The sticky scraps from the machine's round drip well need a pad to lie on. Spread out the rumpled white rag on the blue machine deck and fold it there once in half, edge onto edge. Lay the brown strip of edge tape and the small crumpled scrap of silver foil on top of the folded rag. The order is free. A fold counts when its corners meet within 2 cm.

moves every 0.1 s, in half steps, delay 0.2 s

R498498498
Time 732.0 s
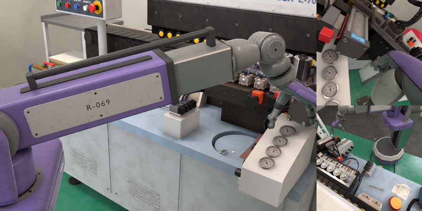C524 R587595445500600500599500512093t515490622i521603619m504605623r487605619l472601598e536549429

hold
Ri501500500r500493502l500498501
Ri502500500m501500500r500464501l501481507
Rm502500500r501442485l504457503
Rm502500500r503438464l509439482
Ri501500500r504460461l509451468
Rr503483471l507473470
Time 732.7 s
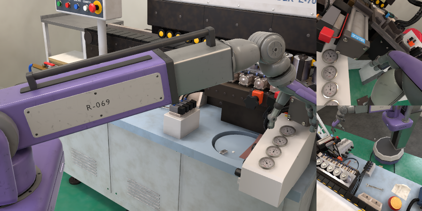C524 R587595445500600500599500512093t515490622i523603619m505605623r487572621l473582605e536549429

hold
hold
R487498511500498500500t500503500i500499500m500499500r500499497l501499497
R467500531500494498500t500509502i500497501m500496501r500499496l501499497
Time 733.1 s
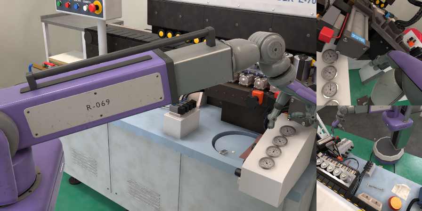C524 R587595445500600500599500512093t515490622i524603619m506605623r491532581l481533574e536549429

R444502553502490498500t500503500m500497500r500500499l501500499
R427504569502486496500t500507501m500496500r500500499l501500499
R417504580502484496500t500516501i500493502m500492501r500499497l502500497
R413504584502482496500t500499499i500501500m500499500r500500501l501501500
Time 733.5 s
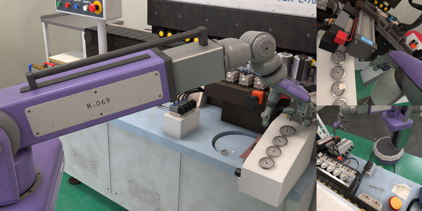C524 R581595450501600500599499516091t515496623i524601620m506602623r491531577l481532570e531549433

R415504584502482498500t500499499i500499501m500497500r500500501
R415506582502484498500t500496498i500498500m500498499
R415506582502484498500t500502499i500496501l500500501
R413504584502484498500t500503500i500497501m500496500
